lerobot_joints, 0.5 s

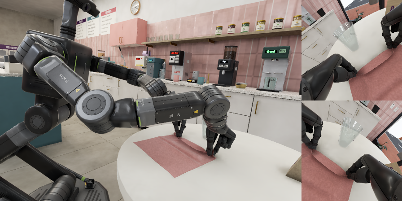R joints 65 29 -28 54 66 -74 -32, 668 -279 18, -7 10 -99, 80 60 0, 0, tips 14 41 126, 25 48 125, 6 52 127, -10 43 56, -22 42 51. L joints 86 -8 -91 65 40 -84 103, 582 -130 17, 5 -13 -99, -92 -38 0, 0, tips 16 -44 125, 25 -48 125, 7 -48 126, -10 -43 56, -22 -42 51. Torso joints 190. Camera 425 -795 279, 4 98 -18, 100 -3 7
{"right_j1.pos": 64.9, "right_j2.pos": 29.3, "right_j3.pos": -28.5, "right_j4.pos": 54.5, "right_j5.pos": 66.2, "right_j6.pos": -73.8, "right_j7.pos": -32.3, "right_grip.pos": 0, "right_thumb_x.pos": 14.4, "right_thumb_y.pos": 41.3, "right_thumb_z.pos": 125.7, "right_index_x.pos": 25.1, "right_index_y.pos": 47.6, "right_index_z.pos": 124.9, "right_middle_x.pos": 6.4, "right_middle_y.pos": 51.7, "right_middle_z.pos": 126.5, "right_ring_x.pos": -9.9, "right_ring_y.pos": 43.1, "right_ring_z.pos": 56.0, "right_little_x.pos": -21.8, "right_little_y.pos": 42.0, "right_little_z.pos": 50.8, "left_j1.pos": 85.5, "left_j2.pos": -8.3, "left_j3.pos": -90.9, "left_j4.pos": 65.3, "left_j5.pos": 39.8, "left_j6.pos": -83.9, "left_j7.pos": 103.3, "left_grip.pos": 0, "left_thumb_x.pos": 15.6, "left_thumb_y.pos": -44.4, "left_thumb_z.pos": 125.1, "left_index_x.pos": 24.8, "left_index_y.pos": -48.5, "left_index_z.pos": 125.2, "left_middle_x.pos": 6.6, "left_middle_y.pos": -48.1, "left_middle_z.pos": 125.7, "left_ring_x.pos": -10.1, "left_ring_y.pos": -42.7, "left_ring_z.pos": 55.8, "left_little_x.pos": -22.0, "left_little_y.pos": -41.7, "left_little_z.pos": 51.1, "t1.pos": 189.7}

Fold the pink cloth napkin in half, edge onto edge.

{"right_j1.pos": 68.4, "right_j2.pos": 27.3, "right_j3.pos": -29.0, "right_j4.pos": 49.9, "right_j5.pos": 65.7, "right_j6.pos": -74.1, "right_j7.pos": -33.6, "right_grip.pos": 1, "right_thumb_x.pos": 16.5, "right_thumb_y.pos": 59.8, "right_thumb_z.pos": 119.1, "right_index_x.pos": 21.4, "right_index_y.pos": 40.3, "right_index_z.pos": 121.4, "right_middle_x.pos": 5.5, "right_middle_y.pos": 42.3, "right_middle_z.pos": 121.8, "right_ring_x.pos": -10.0, "right_ring_y.pos": 43.4, "right_ring_z.pos": 55.9, "right_little_x.pos": -21.4, "right_little_y.pos": 42.0, "right_little_z.pos": 50.7, "left_j1.pos": 86.5, "left_j2.pos": -6.9, "left_j3.pos": -89.8, "left_j4.pos": 65.3, "left_j5.pos": 40.4, "left_j6.pos": -83.7, "left_j7.pos": 101.4, "left_grip.pos": 0, "left_thumb_x.pos": 16.7, "left_thumb_y.pos": -59.4, "left_thumb_z.pos": 120.1, "left_index_x.pos": 21.9, "left_index_y.pos": -41.7, "left_index_z.pos": 122.2, "left_middle_x.pos": 5.7, "left_middle_y.pos": -41.3, "left_middle_z.pos": 121.8, "left_ring_x.pos": -10.3, "left_ring_y.pos": -42.9, "left_ring_z.pos": 55.4, "left_little_x.pos": -21.4, "left_little_y.pos": -40.9, "left_little_z.pos": 51.7, "t1.pos": 189.7}
